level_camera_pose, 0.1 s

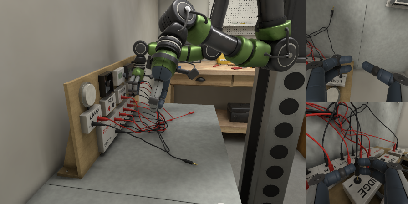R -99 287 928, -19 75 -64, -7 -66 -75, 5, tips 0 -12 128, 12 10 129, -12 10 130. L 0 191 494, -22 97 4, -18 0 -98, 20, tips 0 19 129, 12 -18 130, -12 -18 130. Base. Camera 1252, -1 33 95, 100 2 0
R475572482481575436493434425005t500500500i500500500m500500500 L500548373478597504482500402020t500500500i500500500m500500500 B500500500

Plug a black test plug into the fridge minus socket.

R474572482481575436493434425000t500508496i500493496m500491495 L500548373478598504482500402020i500499500m500499500
